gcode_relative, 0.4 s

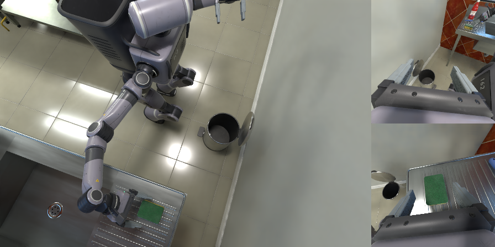R 274 -765 932, 71 -1 -71, 0 -100 0, 94. L 356 91 1078, 39 -79 -47, -92 -38 -11, 94. Camera 387 -614 1742, -8 28 -96, 94 33 1

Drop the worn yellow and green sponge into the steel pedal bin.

T1 G91 G1 X22.0 Y-3.5 Z-40.2 A0.0 B0.0 C0.0 S70.0
